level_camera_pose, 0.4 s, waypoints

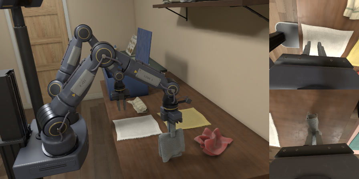R 124 565 961, 0 100 0, 40 0 -92, 12. L -128 609 1379, 0 100 0, 98 0 22, 24. Base. Camera 711, -3 33 94, 100 8 0
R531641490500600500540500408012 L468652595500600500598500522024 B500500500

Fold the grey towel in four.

R530645493500600499540499408007
